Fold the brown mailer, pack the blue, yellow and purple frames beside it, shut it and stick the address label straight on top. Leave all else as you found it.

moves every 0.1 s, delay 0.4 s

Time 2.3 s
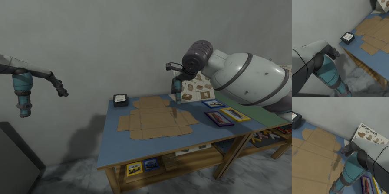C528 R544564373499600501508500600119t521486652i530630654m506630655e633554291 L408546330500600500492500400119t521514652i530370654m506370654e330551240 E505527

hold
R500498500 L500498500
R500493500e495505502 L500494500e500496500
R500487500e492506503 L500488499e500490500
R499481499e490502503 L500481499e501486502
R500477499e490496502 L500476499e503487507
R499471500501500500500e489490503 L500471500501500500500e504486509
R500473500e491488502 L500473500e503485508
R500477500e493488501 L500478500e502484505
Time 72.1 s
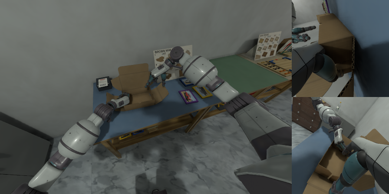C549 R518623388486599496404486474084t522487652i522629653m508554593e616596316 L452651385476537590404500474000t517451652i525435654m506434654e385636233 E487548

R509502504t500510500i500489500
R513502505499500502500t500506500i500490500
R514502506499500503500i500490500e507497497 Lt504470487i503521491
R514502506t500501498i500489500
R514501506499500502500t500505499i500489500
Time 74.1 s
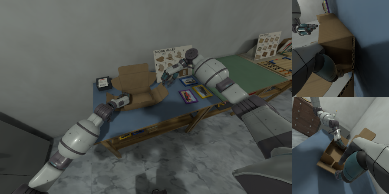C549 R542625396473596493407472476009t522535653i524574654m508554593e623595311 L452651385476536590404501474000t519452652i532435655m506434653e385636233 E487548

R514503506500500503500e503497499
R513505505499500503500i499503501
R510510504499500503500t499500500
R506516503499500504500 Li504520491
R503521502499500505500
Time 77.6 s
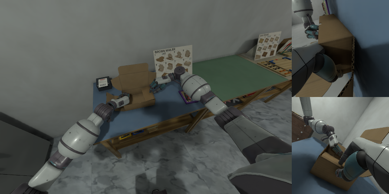C549 R515642391451586487417449478005t521540653i523577655m508554593e610611308 L452651385476538589404500474000t516452652i525435654m506434653e384636234 E487548

R496515499503500486500 Li503521491m500510495
R498516500503500490500i500496499
R499514500502500494500
R501509501i500495499 Lt504469486i498517492
hold
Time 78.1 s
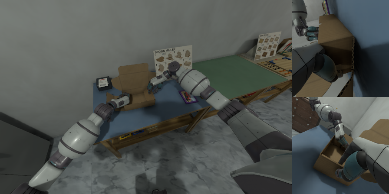C549 R513645390476597494406475475006t521540653i523578655m508554593e611605313 L452651385476538589404500474000t516452652i527435654m506434653e385636234 E487548

R502503501i500495499
hold
hold
R502504501t500500501
R502506501
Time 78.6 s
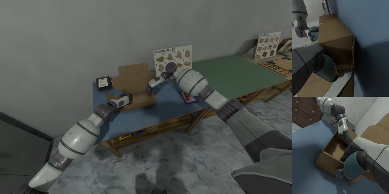C549 R513648390481598495405480475005t521540653i523577655m508554593e611605313 L452651385476536590404501474000t518452652i533435655m505434653e385636233 E487548

hold
Rt501501500
Rm500500501
Rt501501499
Ri501496499
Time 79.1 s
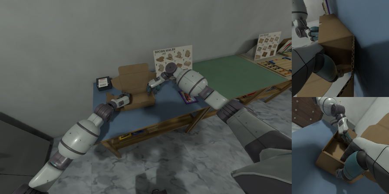C549 R513649390481598495405480475006t521539653i524576655m509554592e610605313 L452651385476536590404501474000t518452652i533435655m505434653e385636233 E487548

Rt501513497i502488497m500500499
R502503501499500500500t502525492i504477492m500500496
R503503502499500503500t504535486i506467485
R503503502498500505500m500500496
R503503501498500507500m500500496 Lt504468486i496518492
R502502501498500508500t503532487m500500496
R502502501498500509500m500500496
R502502502497500509500 Li499520491m502511494
R502501501498500508500m500500496
R501501501498500506500
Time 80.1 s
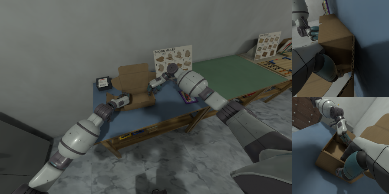C549 R513649390473596493407472476001t522543653i524575655m509554586e610608311 L452651385476536590404501474000t518452652i531435655m505434653e385636233 E487548

hold
R499500501499499502500t504529488m500501498
hold
hold
hold
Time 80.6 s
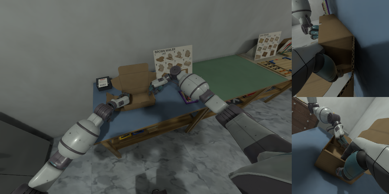C549 R514649390462592490411461477000t522545652i525575655m509555581e610610309 L452651385476537590404500474000t518451652i529435655m507434653e385636233 E487548

Rt503528488i504474488 Lt503474490i500516494m500508496
L500503500501501501500t501490497i500506498m500503499
L501502500499501500500t501500500i499500500m500499500
L501502500498500500500t500500499i499499500
L501501500497500500500t501500499
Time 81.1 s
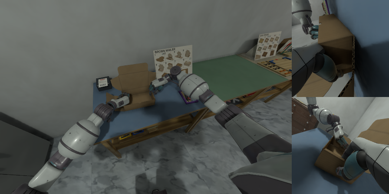C549 R514649390461592490411460477000t522546652i525570653m509556579e609610309 L452651385475536590404500473000t518452652i529435655m507434653e385636233 E487548

L500499500496500499500t501500500i500499500m500499500
R500500500500500500500 L500497500495500499500t501501500i500497499m500497500
R500501499501500498500 L500497500494500499500t502505500i500491499m500493500
R499502499501500496500 L500492501492500498500t503510500i500489499m500490500
R499503500502500493500 L500487502490500497500t503508500m500493501
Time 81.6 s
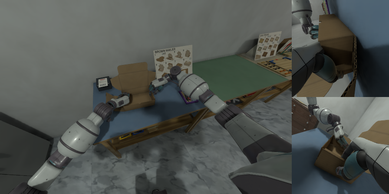C549 R514649390461592490411460477000t523546652i527571654m509556579e609610309 L452651385476540589403500474001t517454652i529433655m506433653e383634235 E487548

R498504500502500491500 L499480503486501496500t502504501i501496501m500496501
R498506500503499490500e502491506 L499476502483501496500t501500501
R498507499503499490500e502491506 L498472501482501495500m499499500
R498508499502500491500 L499474497481501494500i500501500
R499509499501500493500 L498475492482502492500
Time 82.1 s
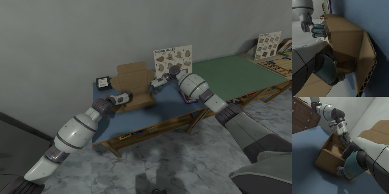C549 R513649390468594492409467477000t523547652i527571654m509556579e610609311 L452647385477552582404500474020t520463653i529422654m506423654e379628242 E487548

R499510500501500495500 L498477488482503491500
Rt504527489 L497479485482503491500
Rt503528488 L496480484482503490500
L496482485483503490500
L497484486485503491500
